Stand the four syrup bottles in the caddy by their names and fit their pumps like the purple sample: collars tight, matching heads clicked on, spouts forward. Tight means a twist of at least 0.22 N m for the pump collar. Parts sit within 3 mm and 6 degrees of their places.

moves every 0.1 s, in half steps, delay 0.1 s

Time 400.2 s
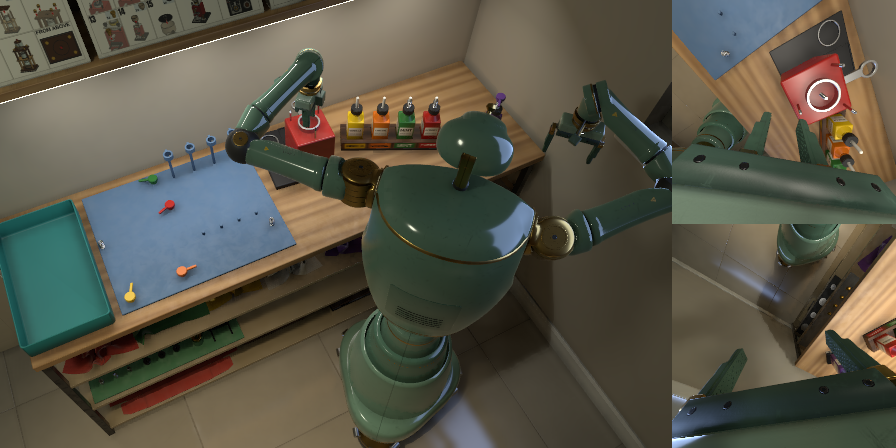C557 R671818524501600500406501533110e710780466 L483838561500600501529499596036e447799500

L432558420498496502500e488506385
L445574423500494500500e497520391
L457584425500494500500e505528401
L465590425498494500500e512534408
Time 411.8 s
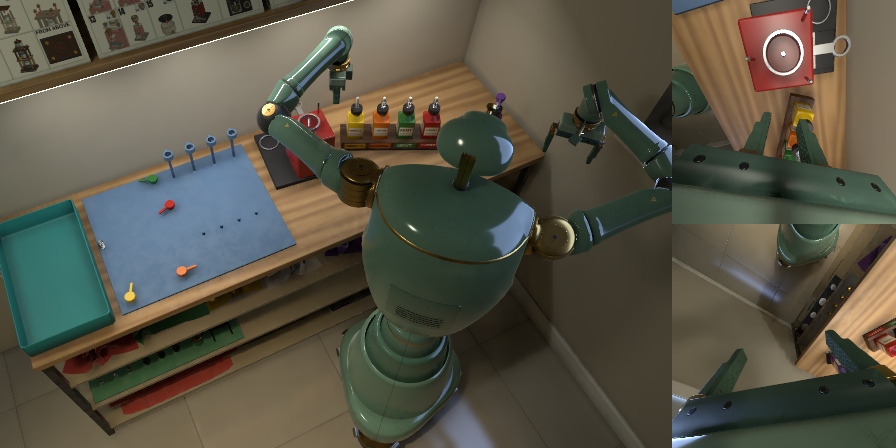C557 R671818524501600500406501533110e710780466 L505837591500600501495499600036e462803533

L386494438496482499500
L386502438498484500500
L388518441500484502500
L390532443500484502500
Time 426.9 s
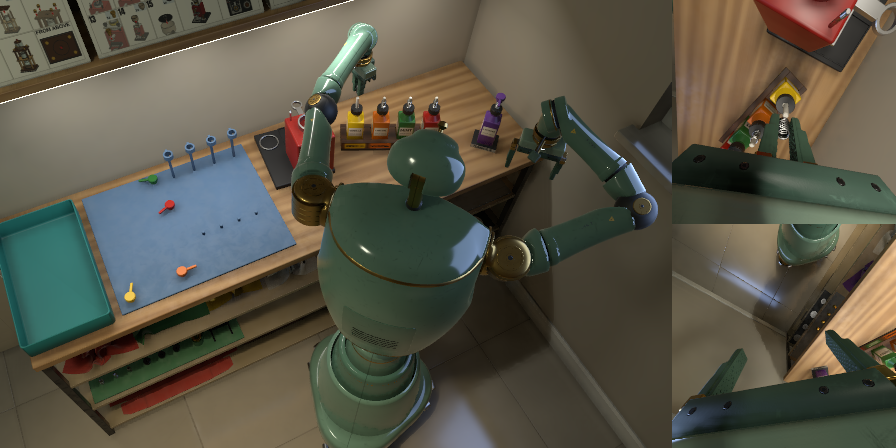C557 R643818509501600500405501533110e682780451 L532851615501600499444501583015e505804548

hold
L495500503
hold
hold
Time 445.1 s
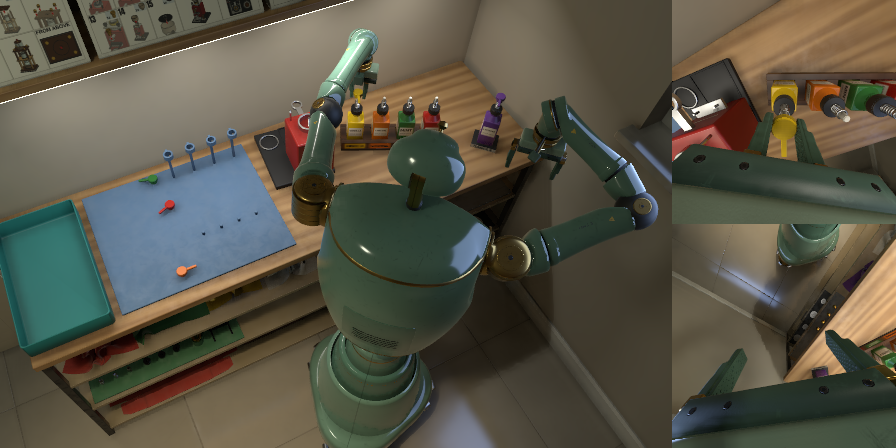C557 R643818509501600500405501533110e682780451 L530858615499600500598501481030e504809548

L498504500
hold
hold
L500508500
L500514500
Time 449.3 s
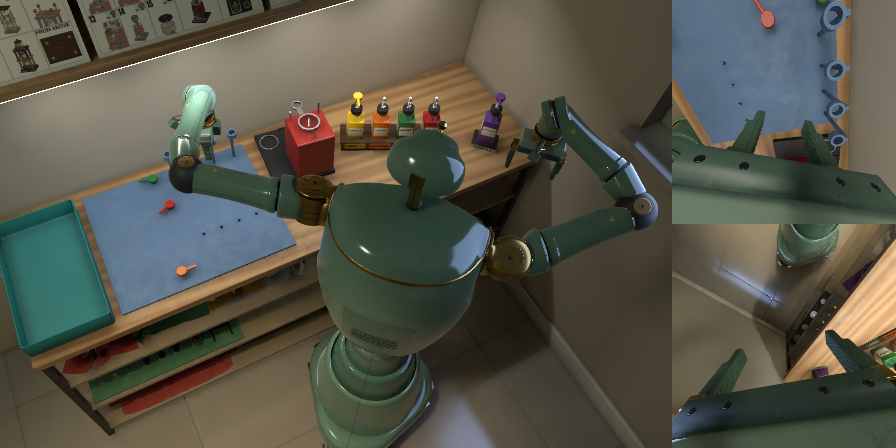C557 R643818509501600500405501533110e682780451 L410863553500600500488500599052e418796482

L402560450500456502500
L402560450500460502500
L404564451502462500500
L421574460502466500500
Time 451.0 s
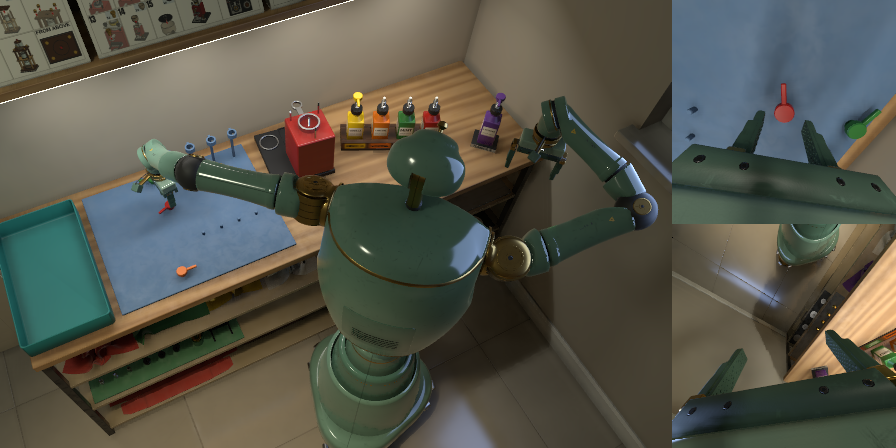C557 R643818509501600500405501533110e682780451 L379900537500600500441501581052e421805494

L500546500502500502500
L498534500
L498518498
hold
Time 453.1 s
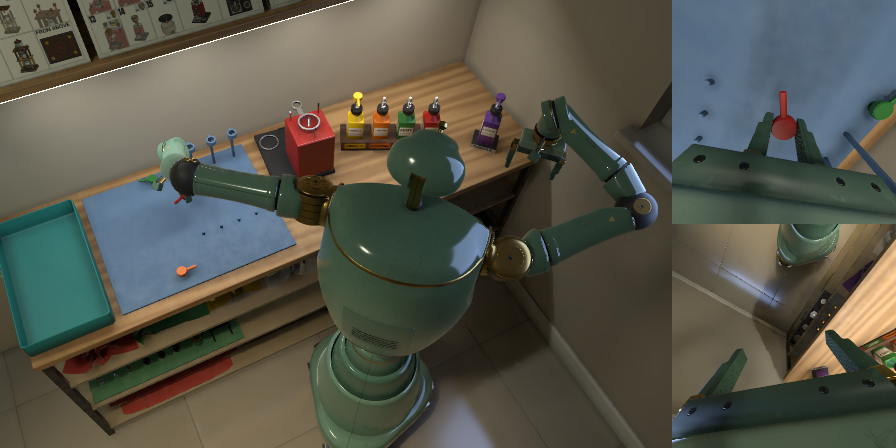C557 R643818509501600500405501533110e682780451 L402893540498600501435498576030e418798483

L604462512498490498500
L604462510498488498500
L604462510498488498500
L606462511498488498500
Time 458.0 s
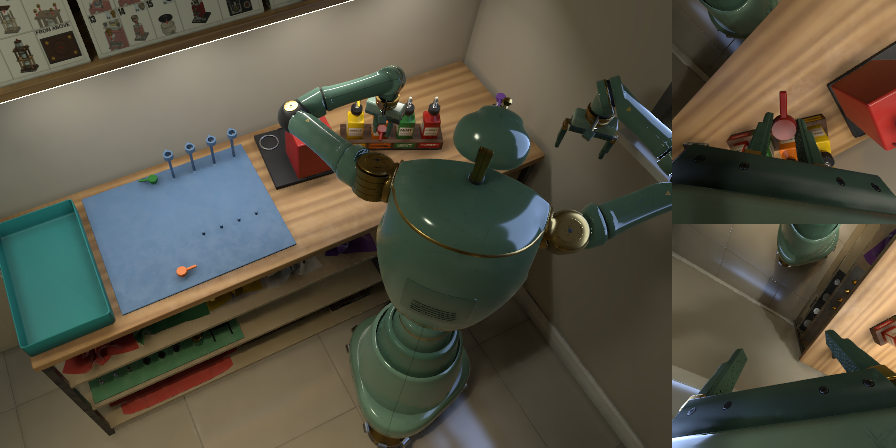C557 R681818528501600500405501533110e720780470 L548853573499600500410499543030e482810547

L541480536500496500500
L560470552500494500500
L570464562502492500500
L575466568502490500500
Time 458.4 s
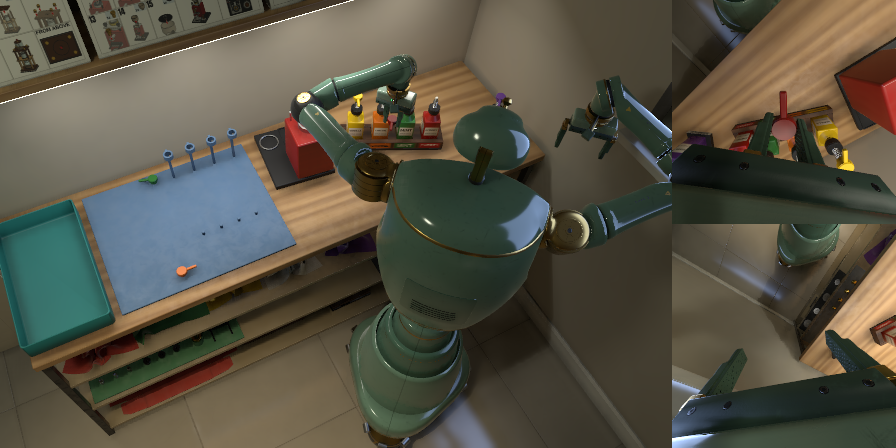C557 R681818528501600500405501533110e720780470 L562846585499600499407499538030e495808557

L579474570502488498500
L580484573502488498500e596496537
L580496573502488498500e602504530
L580510573502488498500e604508523
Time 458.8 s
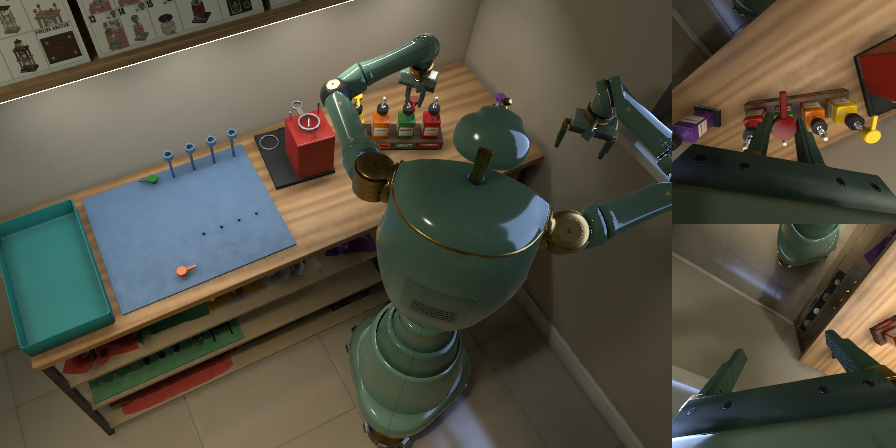C557 R681818528501600500405501533110e720780470 L579844602499600499404499529030e517806566

L581520571504488499500e608514513
L579528570504488499500
L574530565502490498500
L558528552504494499500
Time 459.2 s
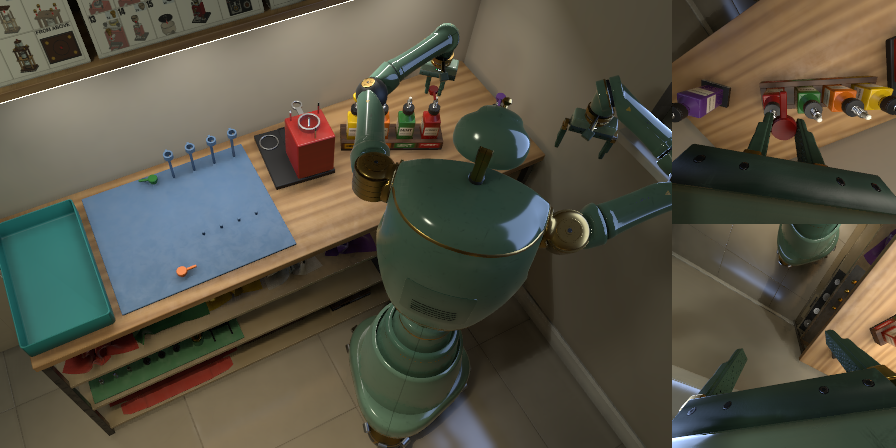C557 R681818528501600500405501533110e720780470 L596850616499600498402499521030e543807567

L541522538504496501500
L520512521
L507502506
hold
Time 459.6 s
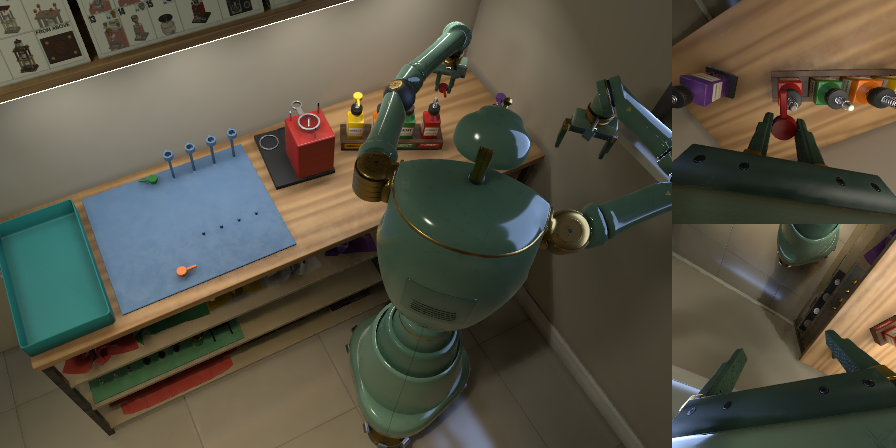C557 R681818528501600500405501533110e720780470 L600852620498600499402499520030e555806565

hold
hold
hold
L489504494500498498500
L480512488
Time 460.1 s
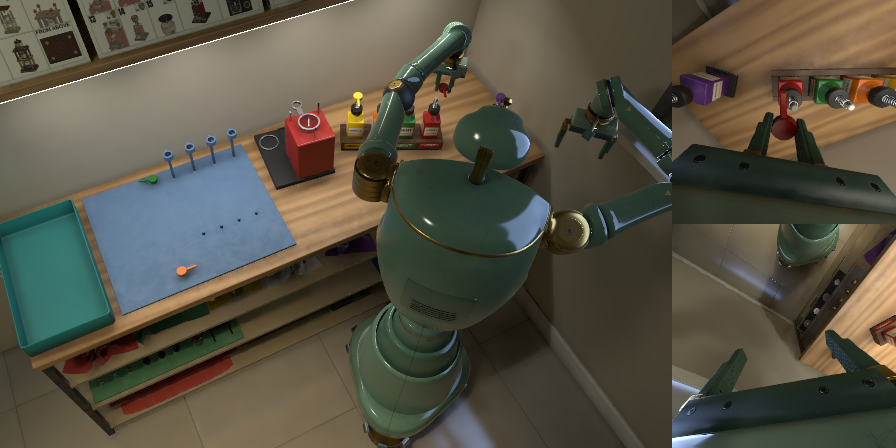C557 R681818528501600500405501533110e720780470 L600852620499600500402499520030e553807565

L480518488500498498500
L484520488
L492520492
L499518496
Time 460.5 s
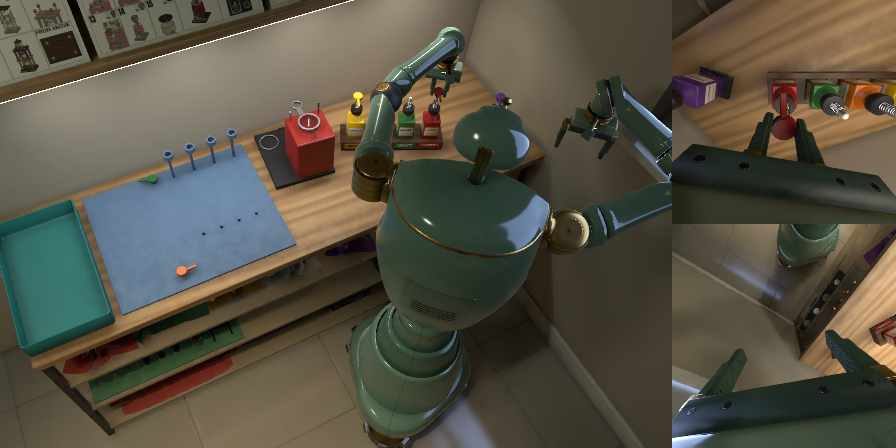C557 R681818528501600500405501533110e720780470 L596857617500600500402500519030e546811566

L500510500
hold
hold
L498508500
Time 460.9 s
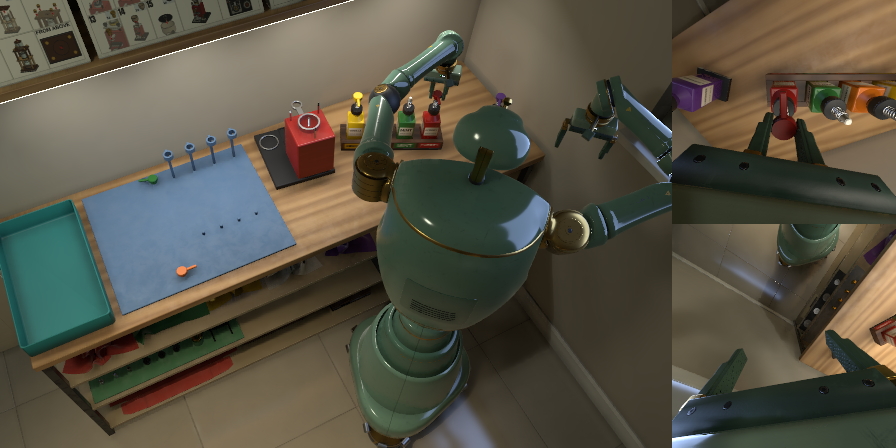C557 R681818528501600500405501533110e720780470 L596858618500600500402500519030e546812566

L498514500
L498518500
L498520500
L498518500
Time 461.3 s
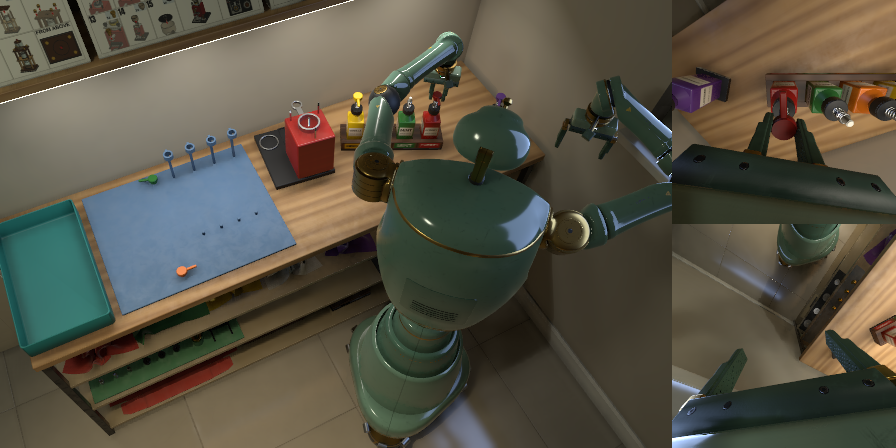C557 R681818528501600500405501533110e720780470 L596860617500600500402500519030e546813566

hold
hold
L498506498
L498502498500500502518
L498500500
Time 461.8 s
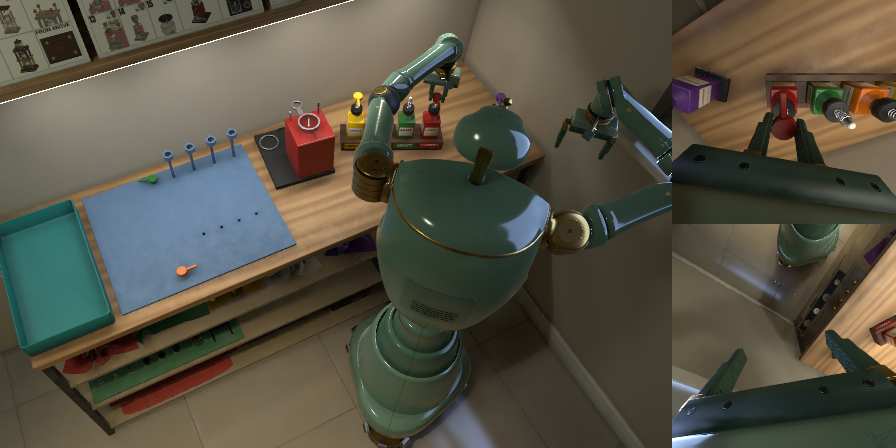C557 R681818528501600500405501533110e720780470 L596860617500600501402500519030e546813566

hold
hold
L500498498
hold
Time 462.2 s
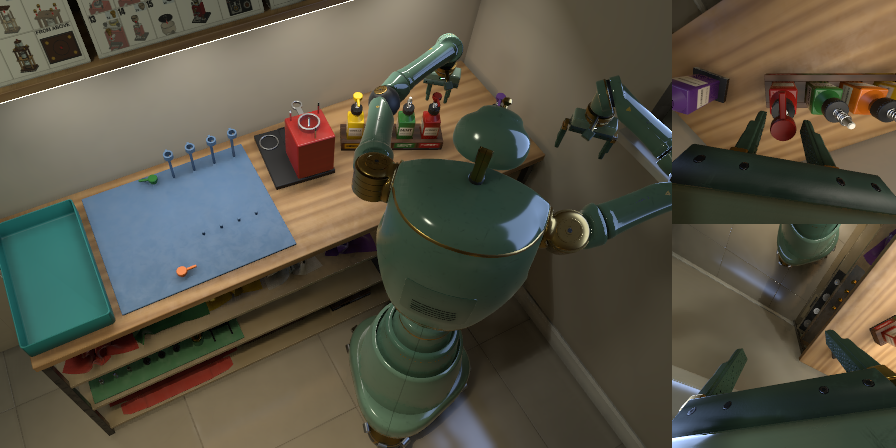C557 R681818528501600500405501533110e720780470 L596861617499600500402499519048e546813566

hold
L500480500
L498458498
L497442495
L490436490500504498506
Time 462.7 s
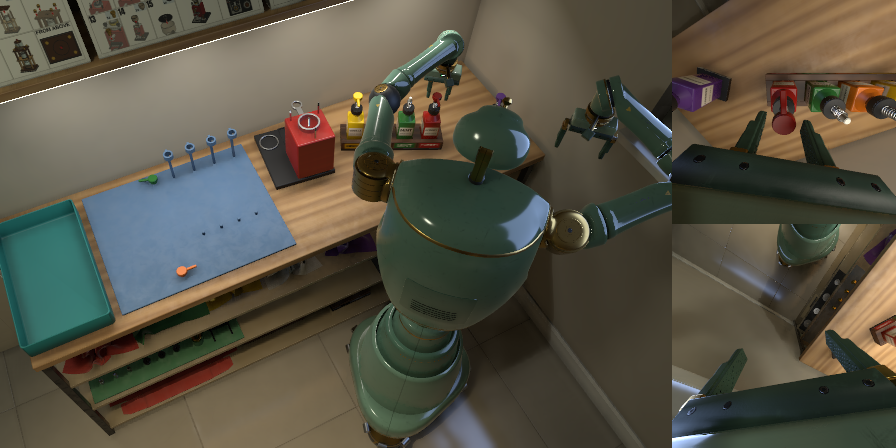C557 R681818528501600500405501533110e720780470 L596855617499600500402499519048e545809567

L470444469502508498500
L449460450502510498500
L434488437502510500500
L431512430502512500500
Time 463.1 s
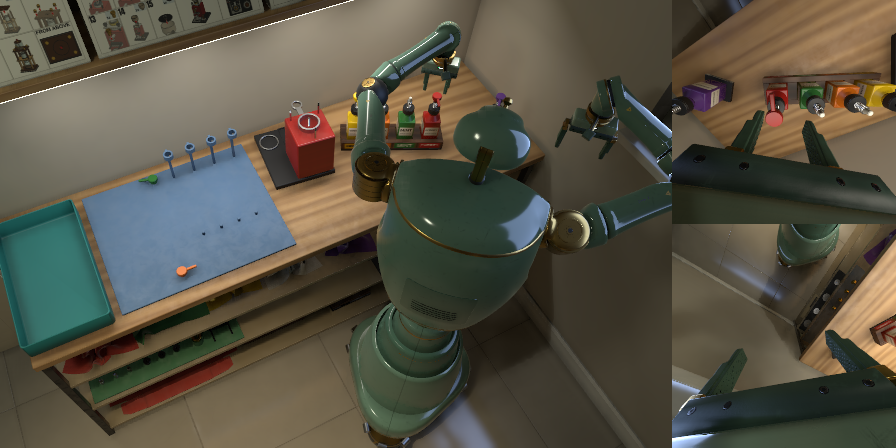C557 R681818528501600500405501533110e720780470 L588844610501600503403500524054e527807567

L433522430500512500500
L431520430500512500500
L431520430500512500503
L435520433500510498500e419518466
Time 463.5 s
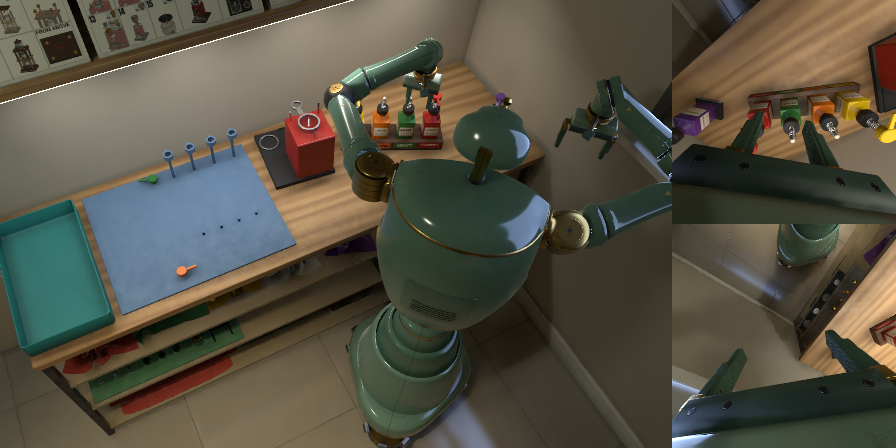C557 R681818528501600500405501533110e720780470 L573848594501600506406499533054e506811562

L445516443500508500496e432518467
L456514456498506500500
L477508475
L494504490498500502500
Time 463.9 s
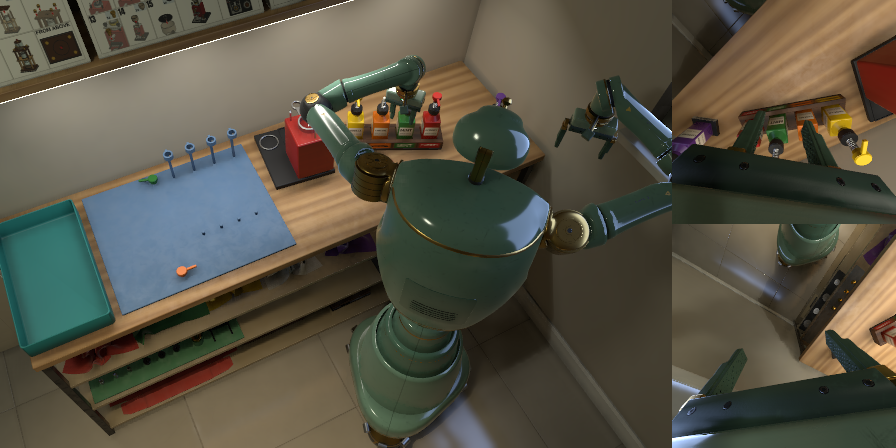C557 R681818528501600500405501533110e720780470 L562851583503600507408500538052e494813556

L500500498
hold
hold
hold
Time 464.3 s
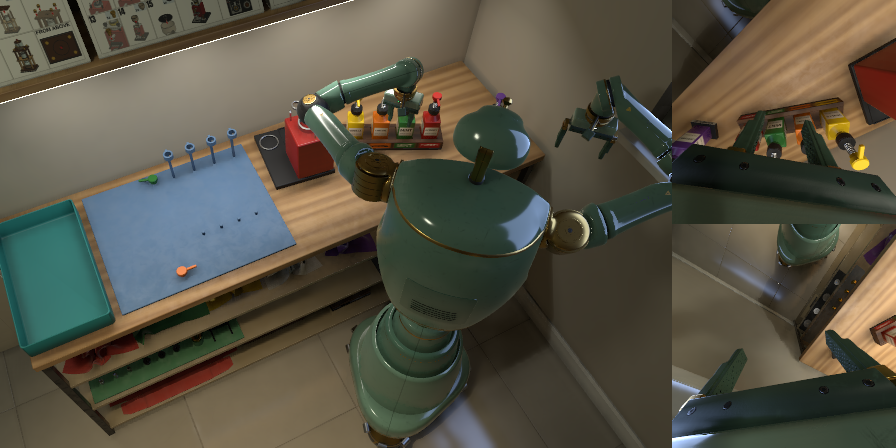C557 R681818528501600500405501533110e720780470 L562851583502600506408500538052e495813556

B499501500
B497503500
B493507500
B489511500
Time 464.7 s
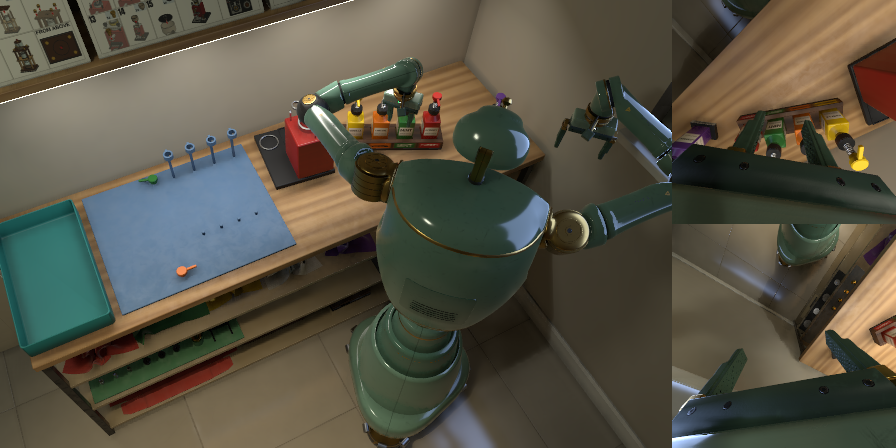C557 R680818528501600500405501533110e718780469 L561851583502600506408500538052e493813556

B485514500
B482518500
B479521499
B476524499
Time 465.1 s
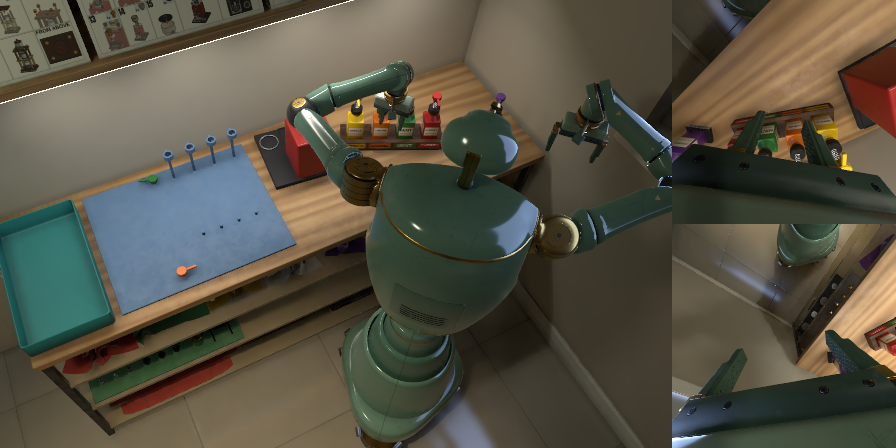C557 R669818522501600500405501533110e708780464 L551851577502600506408500538052e483813551

B472527500
B470530500
B468532500
B466533500
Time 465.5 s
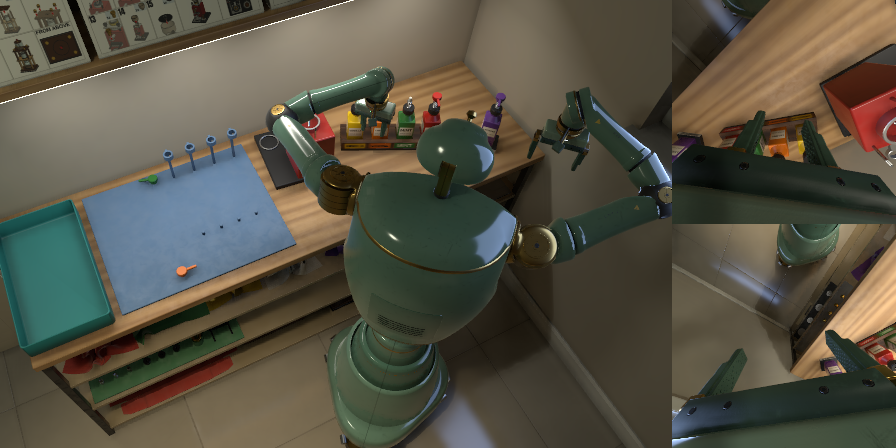C557 R655818515501600500406501533110e691780456 L536851570502600506408500538052e466813543

B465534500
B463536499
B462537499
B462538500
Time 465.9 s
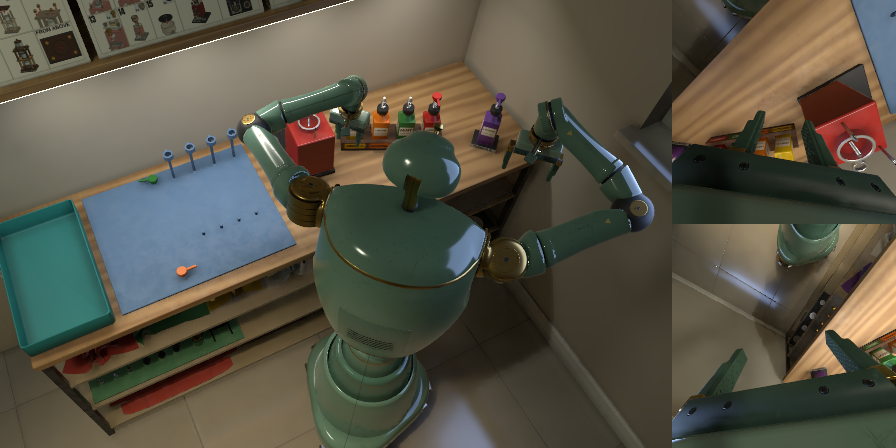C557 R635818505501600500406501533110e671780445 L516851560502600506408500539052e446813533

B462537500
B462537500
B464536500
B464536499
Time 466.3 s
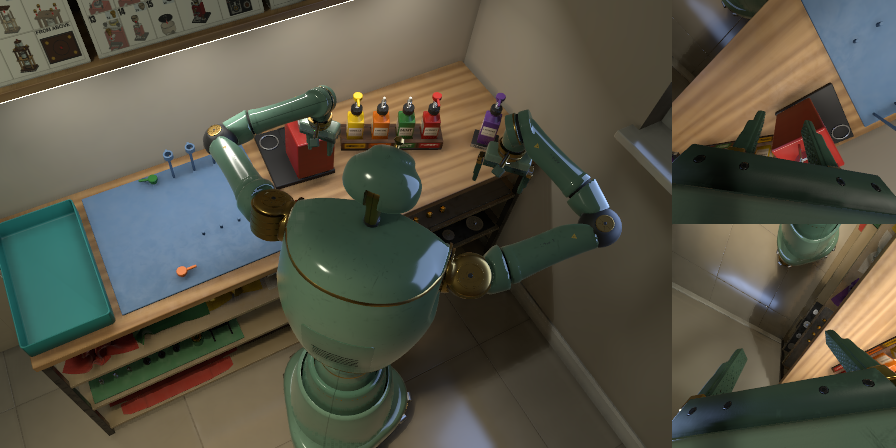C557 R611818493501600500406501533110e650780435 L492851549502600506408500539052e425813522

B466534500
B468532500
B470529500
B472527500
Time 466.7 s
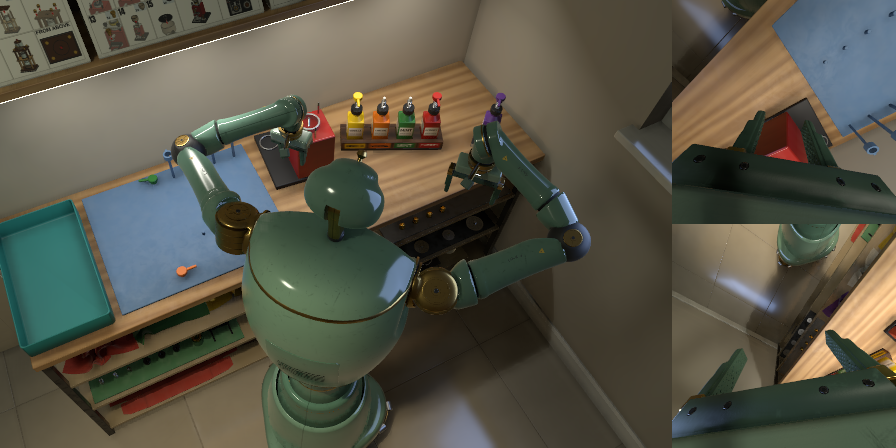C557 R593818485501600500406501533110e632780426 L474851540502600506408500539052e406813513

B476524499
B478521499
B482518500
B485515500
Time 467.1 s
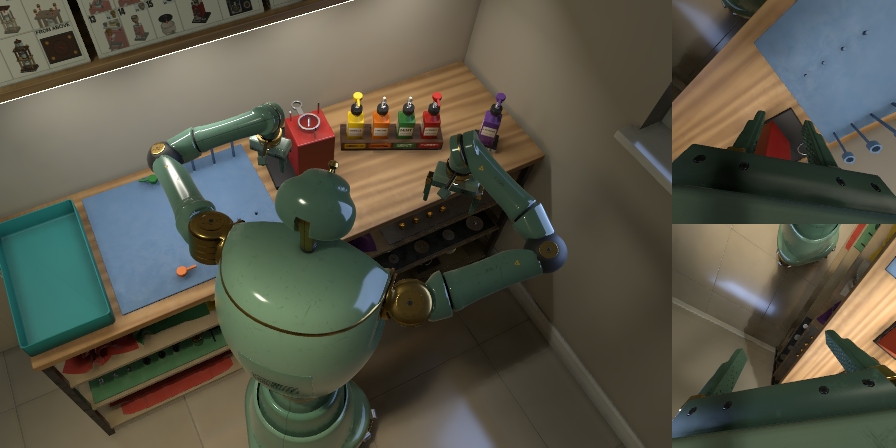C557 R580818478501600500406501533110e619780420 L462851534502600506408500539052e394813508

B489511500
B493507500
B496503500
hold
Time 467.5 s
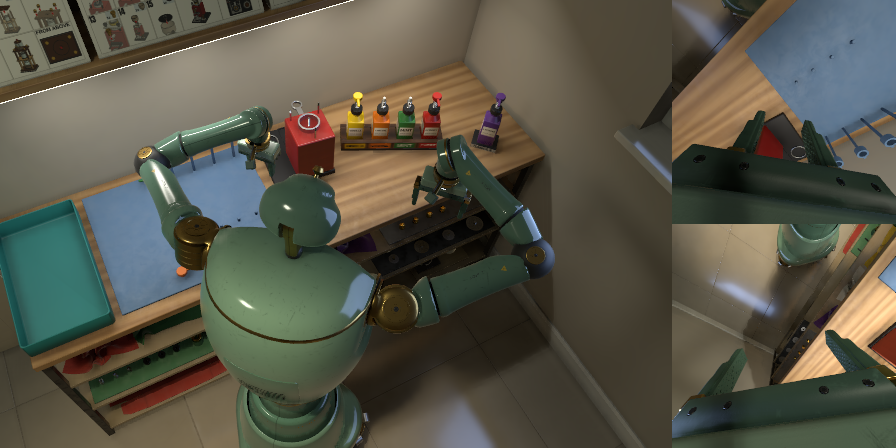C557 R576818476501600500406501533110e615780418 L457851532502600506408500539052e390813505

hold
hold
hold
hold
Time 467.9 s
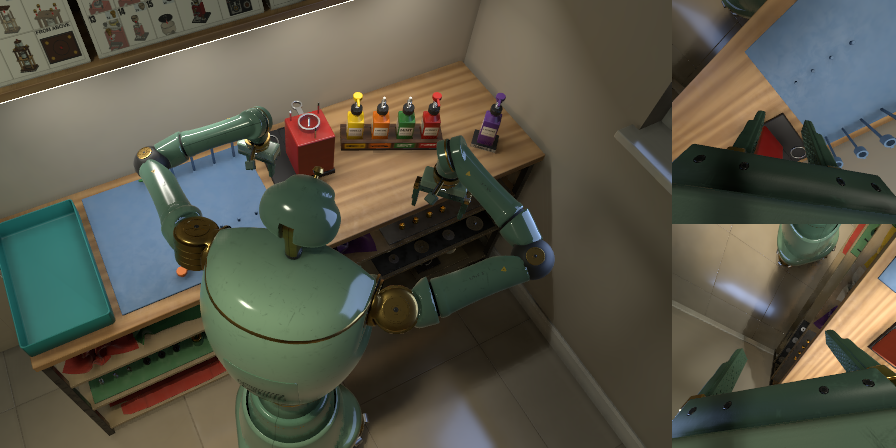C557 R576818476501600500406501533110e615780418 L458851532502600506408500539052e390813505

hold
L477508501500502500500
L450520503502504500500
L423530504502506498500
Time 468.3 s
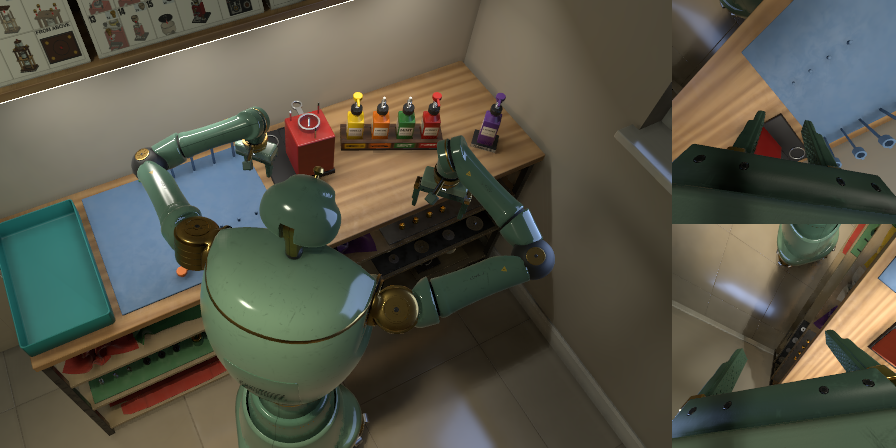C557 R576818476501600500406501533110e615780418 L453854532502600507408499540052e386814502

L405538504502510498500
L394542506502512498500
L390544507504512499500
L390544507505514497500
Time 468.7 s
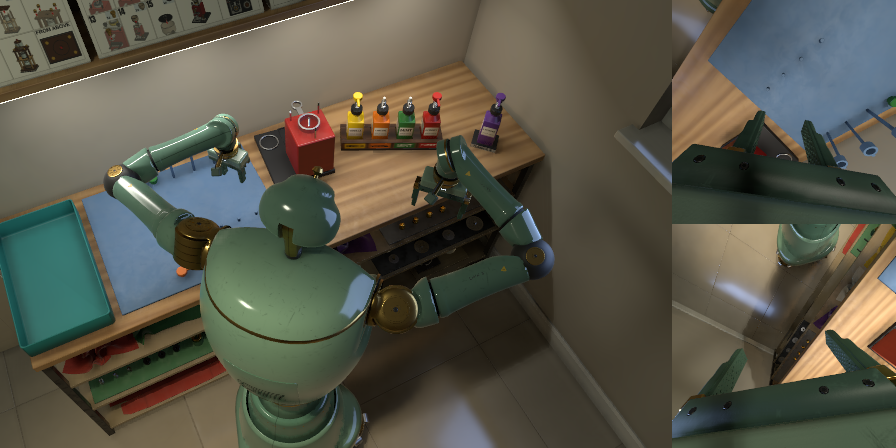C557 R576818476501600500406501533110e615780418 L427864533505600509413500549052e369814487

L390544507505516497500
L390544507504516499500
L390544507504516499500
L390544507505518497500
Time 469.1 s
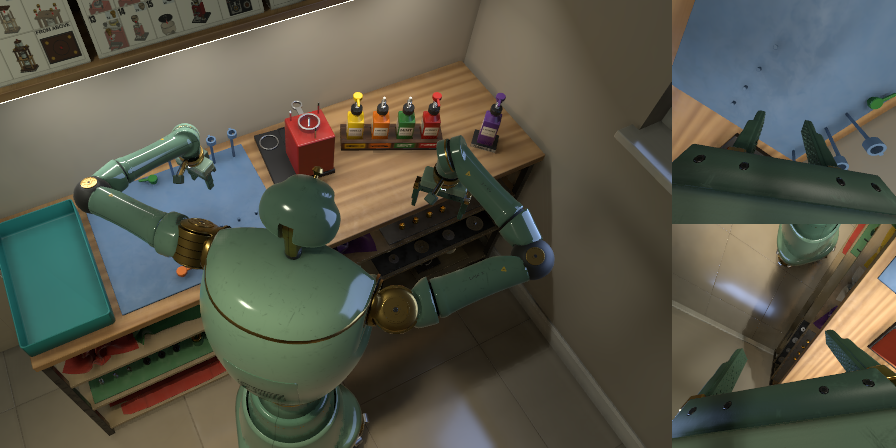C557 R576818476501600500406501533110e615780418 L402874535508599511420500559052e359805472

L391544511505518497500
L393544524505516497500
L400544538505514497500
L410544558505514497500
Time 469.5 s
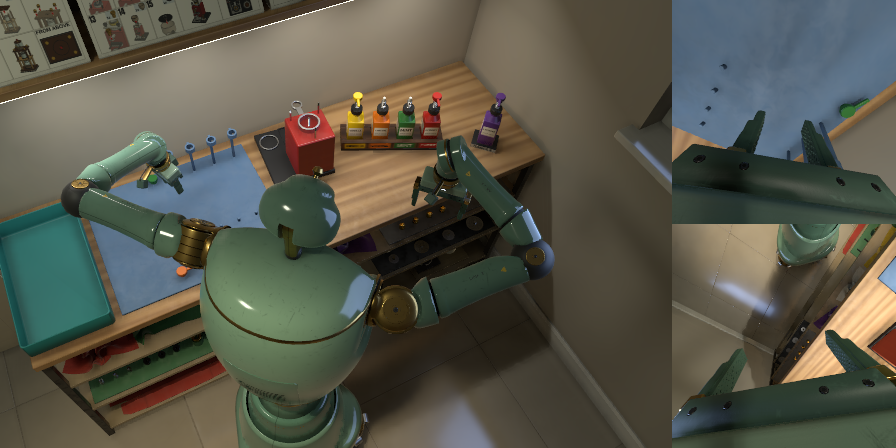C557 R576818476501600500406501533110e615780418 L379884542512599512427500569052e357802469

L422542575505514497500
L435538584504512499500
L445534582504510499500
L461526565502508500500
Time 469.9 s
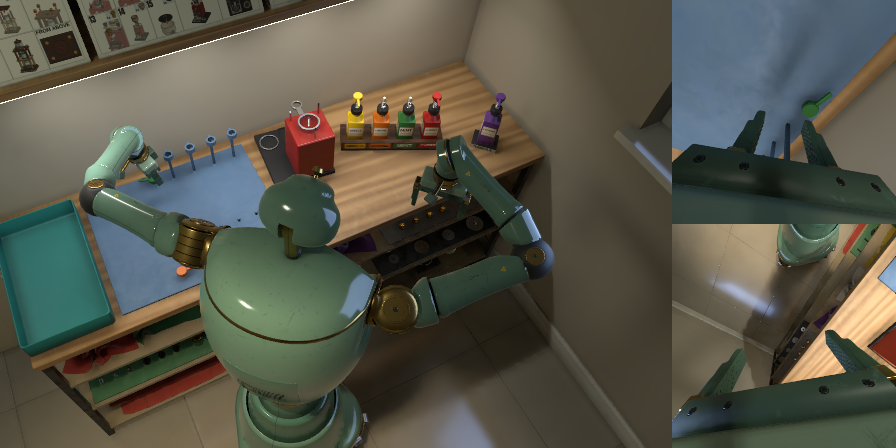C557 R576818476501600500406501533110e615780418 L365892557515598513433500574052e365817481

L476518544502504500500
L491508523502502500500
L502502509
hold
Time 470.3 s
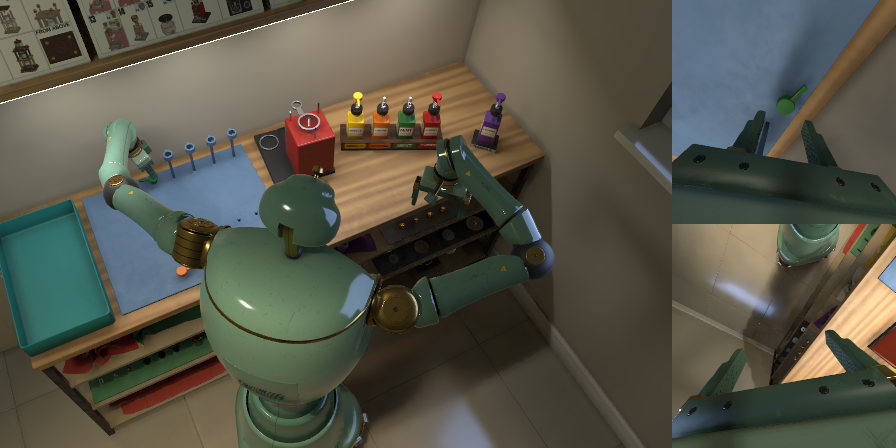C557 R576818476501600500406501533110e615780418 L361894563516598513435500576052e372822488

hold
hold
hold
hold
L500510500
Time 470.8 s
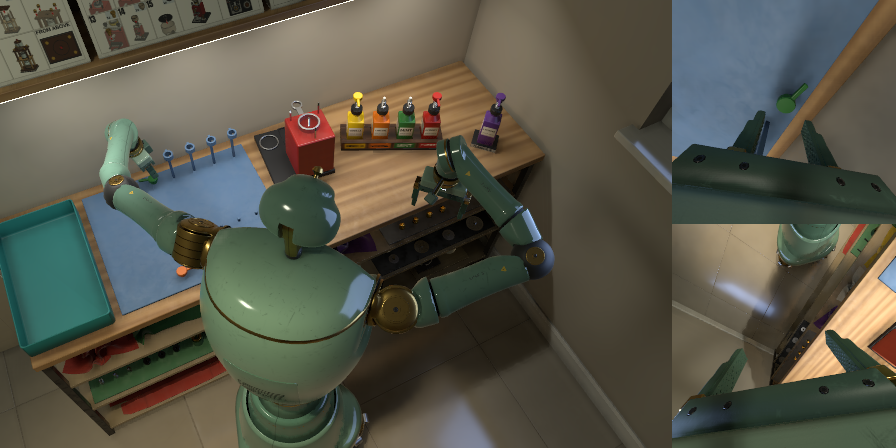C557 R576818476501600500406501533110e615780418 L362894563516598514435500576052e372822488

L500524500
L500540500
L500550500500500500495
L500546500
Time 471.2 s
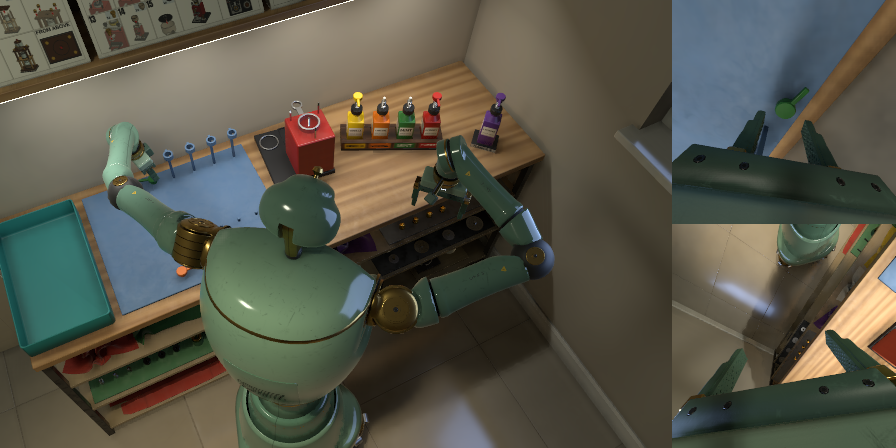C557 R576818476501600500406501533110e615780418 L362901563516598514435500576050e376827491

L500534498
L500518498
hold
hold
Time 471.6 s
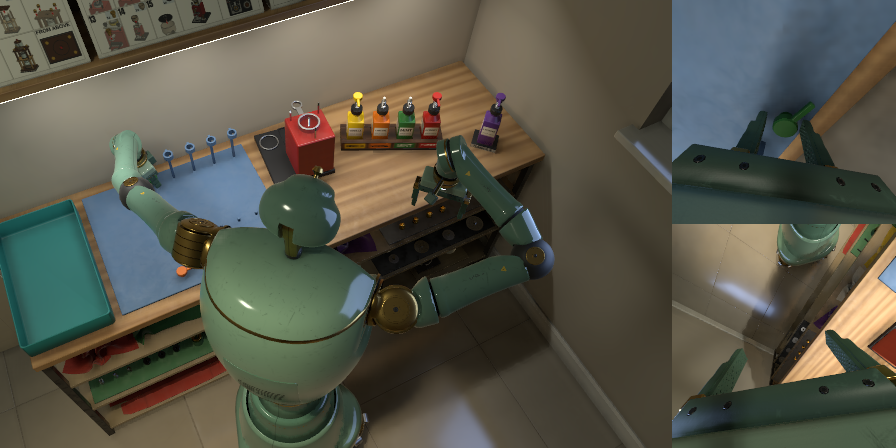C557 R576818476501600500406501533110e615780418 L362908563516598514435500576047e379830492

L500498500500500502490
L500500500
hold
hold
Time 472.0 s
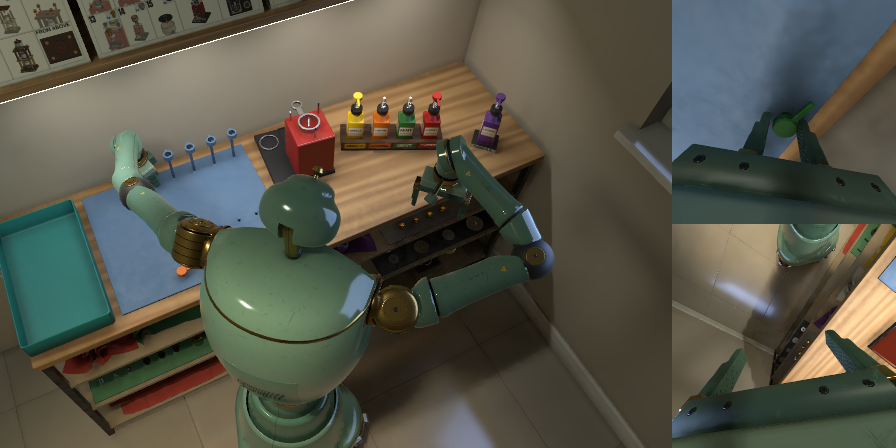C557 R576818476501600500406501533110e615780418 L362908563515598513435500576037e379830492

L500498500500500500463
hold
L500500500
hold
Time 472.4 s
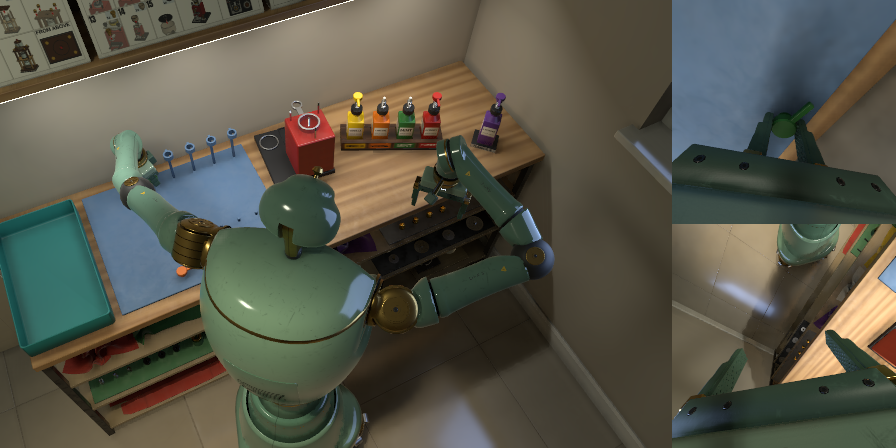C557 R576818476501600500406501533110e615780418 L362908563515598513435500576030e380830493

hold
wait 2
L498500498
hold
hold
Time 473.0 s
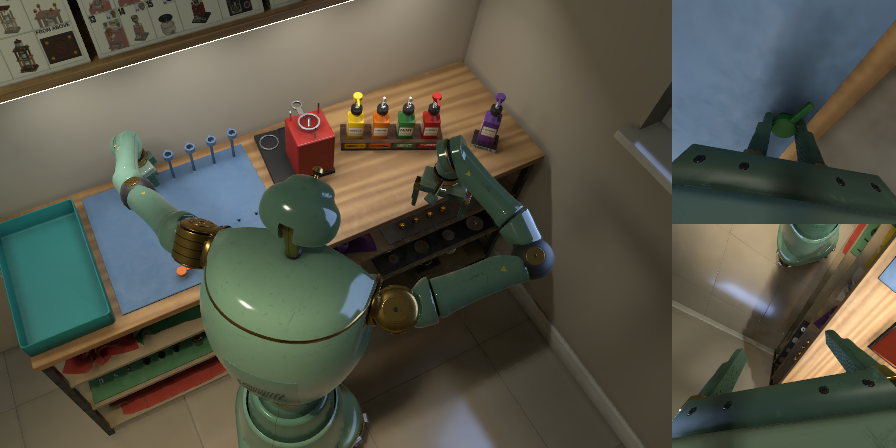C557 R576818476501600500406501533110e615780418 L362908563515598513435500576030e380830492

hold
L500476500
L501452496500496500500
L507440477500492498500e435448451
L520438457500490498500
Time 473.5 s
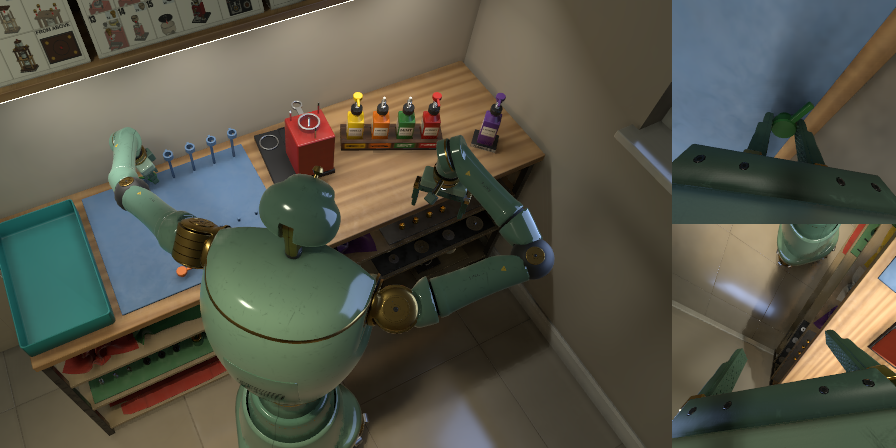C557 R576818476501600500406501533110e615780418 L363900562514598514432499574030e371823487

L529440435500486498500
L536442420498482498500
L541446415498480498500
L541448413498478498500
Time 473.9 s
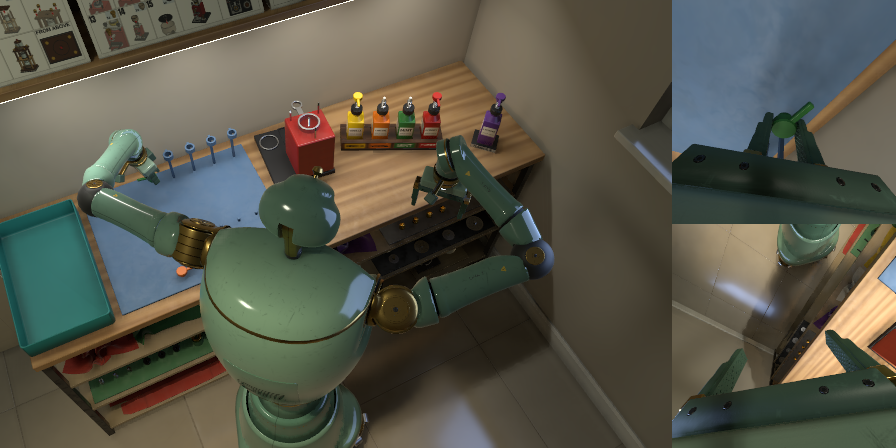C557 R576818476501600500406501533110e615780418 L370887546511598517423498564030e357805470

L547446418497478497500
L553444426497478497500
L562440440498476498500
L572438458498474498500
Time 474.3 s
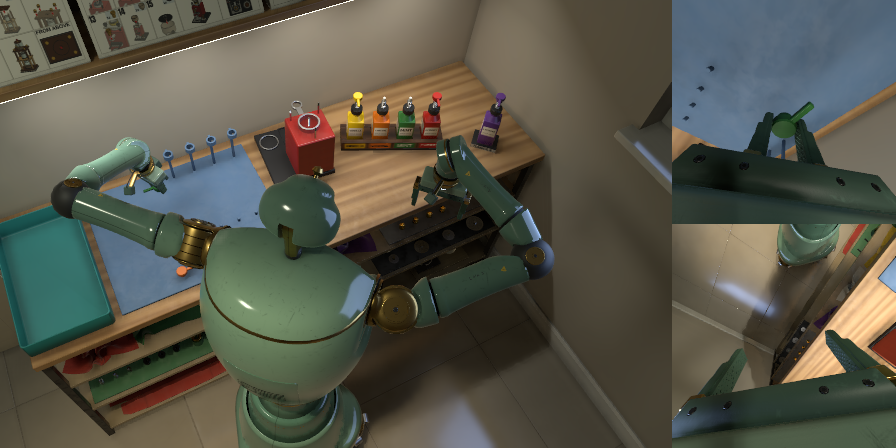C557 R576818476501600500406501533110e615780418 L382874530509598519413498549030e355788459

L581438485498474498500
L585442506498474498500
L586450527498474500500
L587454543500474500500
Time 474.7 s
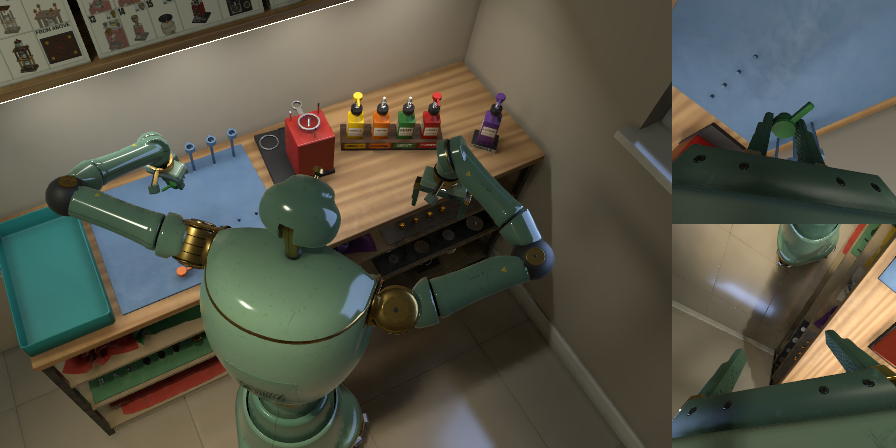C557 R576818476501600500406501533110e615780418 L397863529506598519406499533030e356790463

L583458551500474500500
L581460552500474498500e548626590
L582458555502474498500e569600597
L584456555502476500500
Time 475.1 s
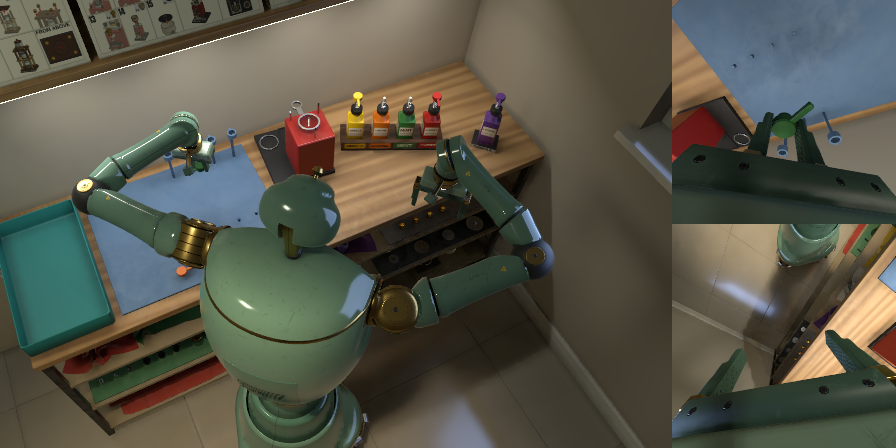C557 R576818476501600500406501533110e615779418 L416854540503598520401500513030e365815482

L584458555500478502500
L584458555502478500500
L583456553502480500500
L581456550502482500500
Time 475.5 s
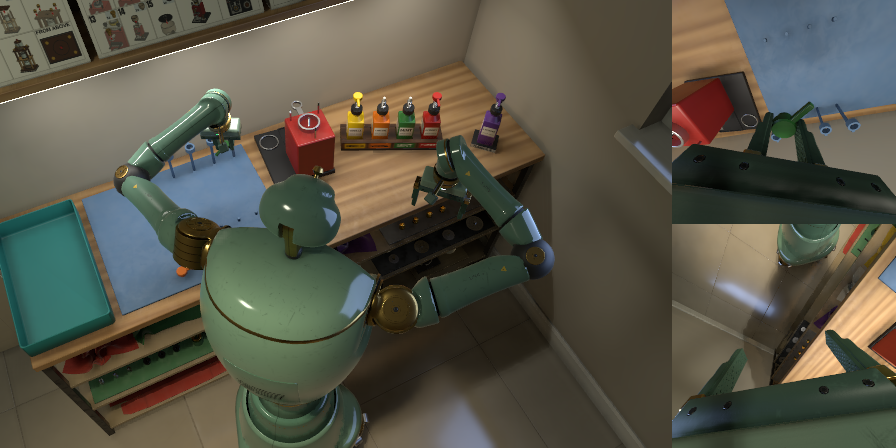C557 R576818476501600500406501533110e615779418 L436843554498598520400499494030e385817501

L572464544502486498500
L557472537502490498500
L534482522500494498500
hold
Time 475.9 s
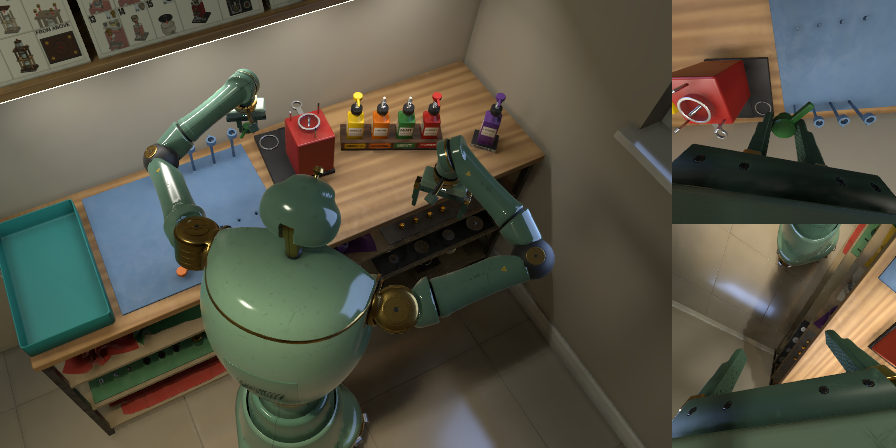C557 R576818476501600500406501533110e615780418 L449837562497598520401499486030e399812510

hold
hold
hold
B501499500
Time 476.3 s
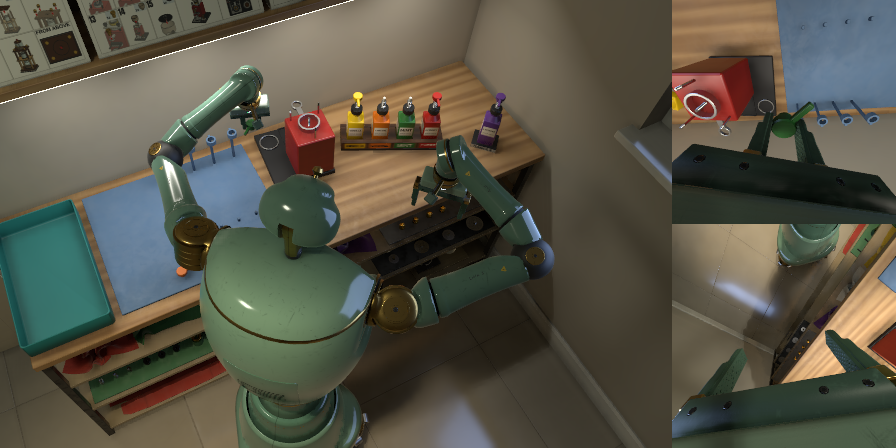C557 R576818476501600500406501533110e615780418 L449837562497598520401500486030e398812510

B503498500
B505496500
B507493500
B509491500
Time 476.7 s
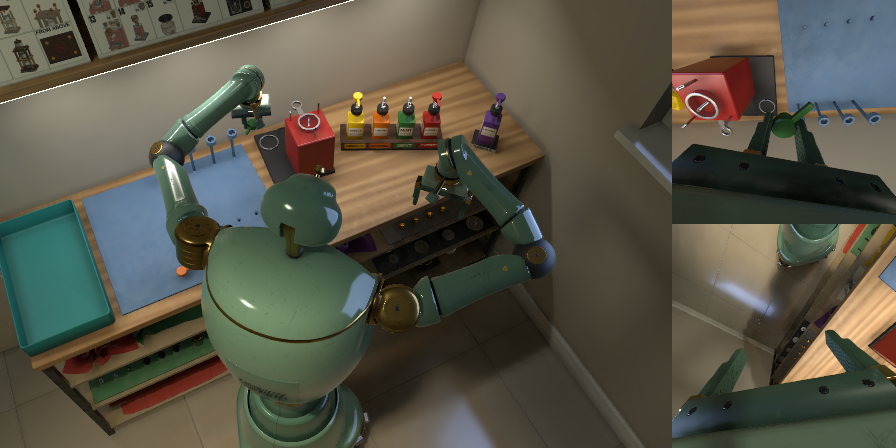C557 R578818477501600500406501533110e618780419 L450837563497598520401500486030e401812511

B511489501
B514487501
B516485500
B517483500
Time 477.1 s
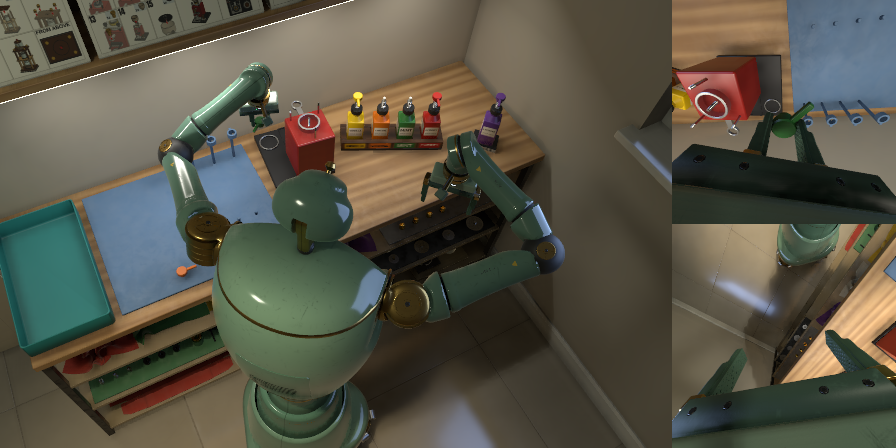C557 R585818481501600500406501533110e625780423 L457837566497598520401500486030e408812515

B519482500
B521480501
B522479501
B523478500
